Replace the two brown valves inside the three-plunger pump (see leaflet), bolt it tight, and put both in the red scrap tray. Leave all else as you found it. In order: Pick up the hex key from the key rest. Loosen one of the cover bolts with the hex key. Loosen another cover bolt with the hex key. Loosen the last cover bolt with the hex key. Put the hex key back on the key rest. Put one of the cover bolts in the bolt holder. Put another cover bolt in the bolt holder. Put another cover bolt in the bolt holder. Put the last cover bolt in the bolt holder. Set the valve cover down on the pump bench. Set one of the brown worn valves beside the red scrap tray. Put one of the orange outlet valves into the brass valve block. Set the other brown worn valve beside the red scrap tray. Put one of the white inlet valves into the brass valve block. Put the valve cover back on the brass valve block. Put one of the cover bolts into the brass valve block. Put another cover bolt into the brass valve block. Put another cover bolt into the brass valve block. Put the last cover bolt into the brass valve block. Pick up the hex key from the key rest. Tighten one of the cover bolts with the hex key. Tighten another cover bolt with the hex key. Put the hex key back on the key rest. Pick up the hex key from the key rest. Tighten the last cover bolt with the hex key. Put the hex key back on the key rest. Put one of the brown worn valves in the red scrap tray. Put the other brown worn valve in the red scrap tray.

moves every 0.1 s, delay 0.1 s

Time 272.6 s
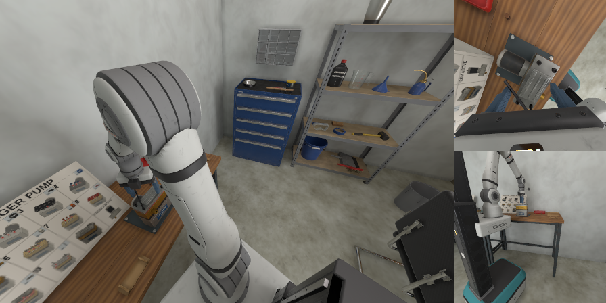C541 R416634339497600497599503512082e477522293 E449540

R533496498501542498500
R534495494501542499500
R531496491500537498500
R527496491500530498500
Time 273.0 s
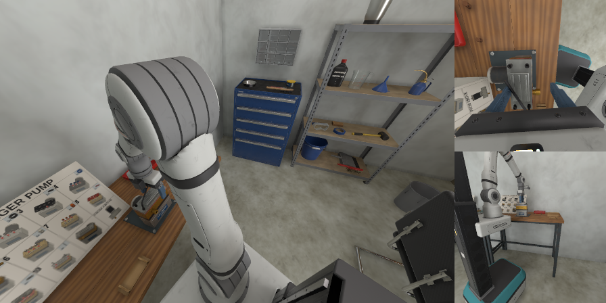C541 R426633338496600499592503460083e485520287 E449540

R520498493500518498500
R515499496500509498500
R512499498499504497507
hold
